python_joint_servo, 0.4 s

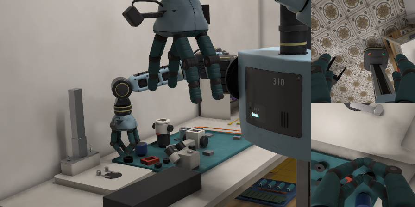R joints 89 120 -101 101 87 -78 28, 226 -616 60, -1 -1 -100, 67 -74 0, 0, tips 19 -4 130, 19 5 130, -19 5 130, -19 -6 130. L joints 132 34 -103 64 -62 115 -57, 494 237 430, 0 0 -100, 0 -100 0, 112, tips 19 66 131, 19 -66 131, -19 -66 131, -19 66 131. Torso joints 621. Base. Camera 887 901 567, -45 -87 -20, -88 47 -5
right.servo_j([1.555, 2.099, -1.771, 1.758, 1.523, -1.365, 0.497])
right.gripper.move(0.000)
right.move_thumb(0.019, -0.004, 0.130)
right.move_index(0.019, 0.005, 0.130)
right.move_middle(-0.019, 0.005, 0.130)
right.move_ring(-0.019, -0.006, 0.130)
left.servo_j([2.312, 0.586, -1.791, 1.125, -1.088, 2.011, -0.992])
left.gripper.move(0.112)
left.move_thumb(0.019, 0.066, 0.131)
left.move_index(0.019, -0.066, 0.131)
left.move_middle(-0.019, -0.066, 0.131)
left.move_ring(-0.019, 0.066, 0.131)
torso.move(0.621)
base.move(0.000, 0.000, 0.000)

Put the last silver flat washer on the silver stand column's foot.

right.servo_j([1.572, 2.026, -1.720, 1.701, 1.497, -1.403, -0.282])
right.move_thumb(0.018, 0.020, 0.114)
right.move_index(0.019, -0.031, 0.102)
right.move_middle(-0.019, -0.030, 0.102)
right.move_ring(-0.019, 0.030, 0.102)
left.servo_j([2.312, 0.588, -1.791, 1.128, -1.088, 2.011, -0.990])
